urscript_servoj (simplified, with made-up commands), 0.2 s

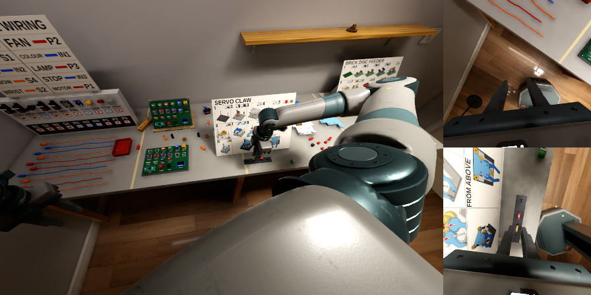R joints 52 79 -85 131 63 -71 -8, 362 -413 47, -1 0 -100, -90 44 1, 22. L joints 98 61 -119 118 -97 69 73, 504 354 127, 0 0 -100, 27 -96 0, 50. Torso joints 781. Base. Head -33 54. Camera 115 -40 696, 49 -32 -81, -55 -84 0
right: servoj([0.9124, 1.3872, -1.4790, 2.2808, 1.1034, -1.2400, -0.1475])
right: rq_move(211)
left: servoj([1.7124, 1.0580, -2.0808, 2.0542, -1.6997, 1.1962, 1.2732])
left: rq_move(156)
set_torso([0.781])
set_base([0.000, 0.000, 0.0000])
set_head([-0.5772, 0.9424])

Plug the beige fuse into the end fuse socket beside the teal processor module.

right: servoj([0.8802, 1.3679, -1.4945, 2.2516, 1.0645, -1.2075, -0.1382])
set_base([0.000, 0.000, 0.0002])
